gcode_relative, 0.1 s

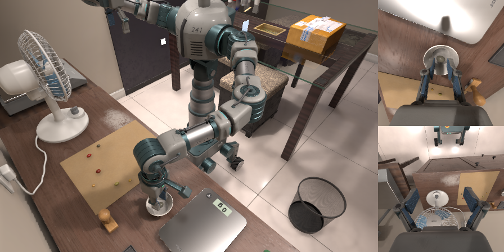R 362 -126 340, 0 0 -100, 0 100 0, 96. L 618 415 46, 0 0 -100, 95 31 0, 28. Base. Camera 785 730 698, -49 -53 -70, -73 68 -1

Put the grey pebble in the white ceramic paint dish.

T2 G91 G1 X-0.2 Y0.3 Z17.7
